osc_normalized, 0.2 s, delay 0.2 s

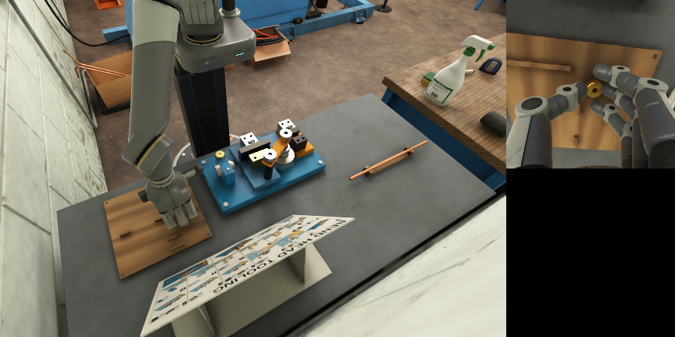R 568 -309 42, 0 0 -100, 100 6 0, 21, tips 0 -17 173, 30 12 175, 0 27 179, -30 11 175. Base. Camera 967 -287 729, -51 29 -81, 47 88 2

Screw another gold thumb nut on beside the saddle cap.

[-0.031, 0.231, 0.191, 0.006, 0.006, 0.348, 0.91, 0.000, -0.007, 0.003, 0.000, 0.000, 0.000, 0.000, 0.000, 0.000, 0.000, 0.000, 0.000, 0.000, 0.000, 0.000]
